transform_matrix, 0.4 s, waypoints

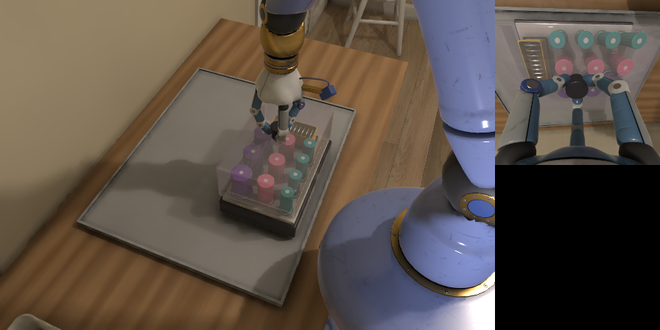R 410 -115 164, -5 7 -100, 36 93 5, 21, tips 0 -20 145, 15 9 146, -15 9 146. Base. Camera 144 424 780, 34 -54 -77, -85 -52 -1
matrix: -0.932 0.357 -0.054 0.410 0.353 0.933 0.072 -0.115 0.076 0.048 -0.996 0.164; gripper: 0.021; thumb: 0.000 -0.020 0.145; index: 0.015 0.009 0.146; middle: -0.015 0.009 0.146
base: 0.000 0.000 0.000

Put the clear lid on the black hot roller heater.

matrix: -0.934 0.357 -0.036 0.401 0.354 0.933 0.064 -0.107 0.057 0.047 -0.997 0.159; gripper: 0.006; thumb: 0.000 0.003 0.133; index: -0.015 -0.010 0.123; middle: 0.014 -0.008 0.124
